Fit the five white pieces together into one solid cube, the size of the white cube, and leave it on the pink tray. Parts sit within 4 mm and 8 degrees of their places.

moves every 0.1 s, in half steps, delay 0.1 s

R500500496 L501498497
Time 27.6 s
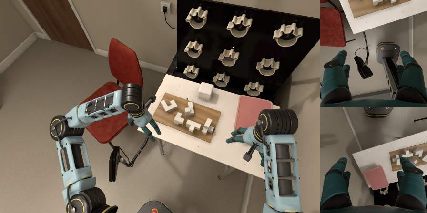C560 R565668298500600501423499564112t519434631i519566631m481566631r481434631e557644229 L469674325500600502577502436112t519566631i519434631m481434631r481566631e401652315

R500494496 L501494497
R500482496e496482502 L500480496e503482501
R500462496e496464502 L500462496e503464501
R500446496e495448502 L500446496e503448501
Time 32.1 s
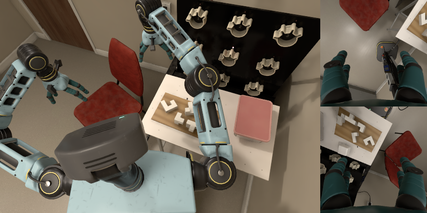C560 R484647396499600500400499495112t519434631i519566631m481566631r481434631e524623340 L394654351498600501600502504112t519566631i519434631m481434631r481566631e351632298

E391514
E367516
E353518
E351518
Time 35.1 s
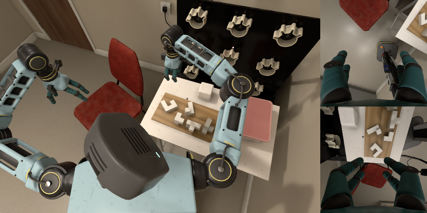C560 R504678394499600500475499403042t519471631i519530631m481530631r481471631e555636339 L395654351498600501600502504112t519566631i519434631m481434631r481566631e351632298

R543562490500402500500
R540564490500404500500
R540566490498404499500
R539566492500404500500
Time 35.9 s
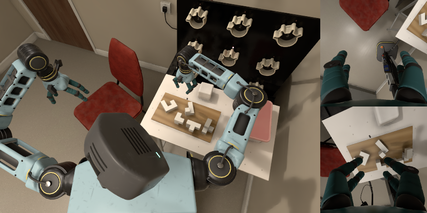C560 R516701392501600499581499441046t519469631i519531631m481531631r481469631e567647333 L395654351498600501600502504112t519566631i519434631m481434631r481566631e351632298

R530570493500426500500
R528570493500436500500
R525570494500448500500
R520570493502458501500
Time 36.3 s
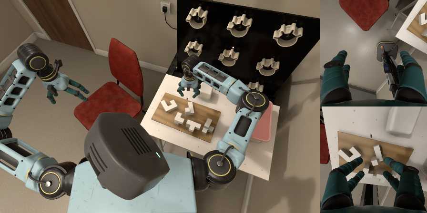C560 R521714391501600499599499484046t519469631i519531631m481531631r481469631e570652331 L395654351498600501600502504112t519566631i519434631m481434631r481566631e351632298

R515562494502468501500
R512554494502478501500
R508544496500488500500
R504536498
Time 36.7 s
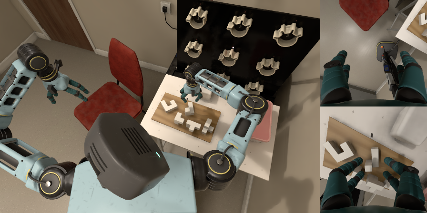C560 R523725390501600499600499506046t519469631i519531631m481531631r481469631e571656330 L395654351498600501600502504112t519566631i519434631m481434631r481566631e351632298

R501524498
hold
hold
hold
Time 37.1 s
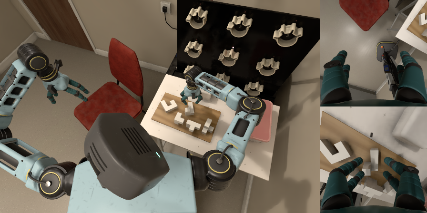C560 R524730390501600499600499508046t519469631i519531631m481531631r481469631e570658330 L395654351498600501600502504112t519566631i519434631m481434631r481566631e351632298

hold
hold
hold
R501496496
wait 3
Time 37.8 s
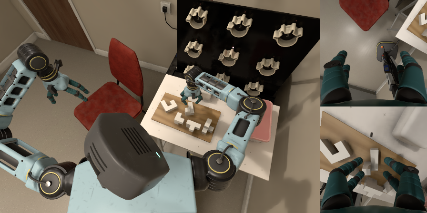C560 R524730390501600499600499508046t519469631i519531631m481531631r481469631e570658330 L395654351498600501600502504112t519566631i519434631m481434631r481566631e351632298

R503512500
R502528501503498500500
R503548502
R504562501
R504566501
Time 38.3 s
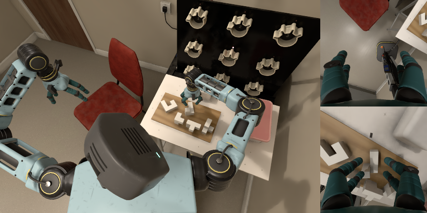C560 R524734391501600500600499509046t519469631i519531631m481531631r481469631e570659330 L395654351498600501600502504112t519566631i519434631m481434631r481566631e351632298

R503560500
R501548498
R501536496
R502520497
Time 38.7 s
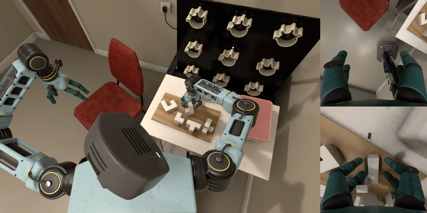C560 R525744391501600499600499509046t519469631i519531631m481531631r481469631e567664330 L395654351498600501600502504112t519566631i519434631m481434631r481566631e351632298

hold
R501502498
hold
hold
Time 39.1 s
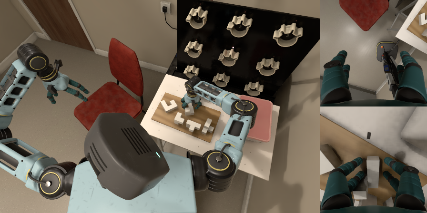C560 R525748391501600500600499509046t519469631i519531631m481531631r481469631e566665330 L395654351498600501600502504112t519566631i519434631m481434631r481566631e351632298

Rt500506500i500494500m500494500r500506500
Rt500512500i500488500m500488500r500512500
Rt500512500i500488500m500488500r500512500
Rt500503500i500497500m500497500r500503500
Rt500510497i500485495m500485495r500515495
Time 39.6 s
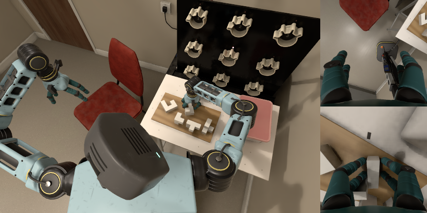C560 R525748391501600500600499509027t519478631i519522631m481522631r481478631e566665330 L395654351498600501600502504112t519566631i519434631m481434631r481566631e351632298

Rt500521491i500469485m500469485r500531485
Rt500531483i500456471m500456471r500544471
Rt500529484
Rt500527486i500459473m500459473r500541473
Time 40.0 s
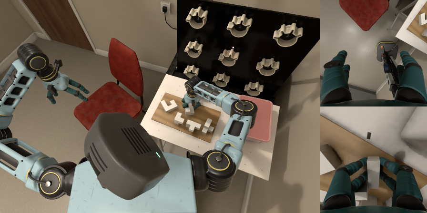C560 R525748391501600500600499509019t519482630i519518630m481518630r481482630e566665330 L395654351498600501600502504112t519566631i519434631m481434631r481566631e351632298

Rm500460473
Rt500526487i500460474m500460474r500539474
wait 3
R501494498
R501480498
R501462498t500525487i500461475m500461475r500539475
R500440497
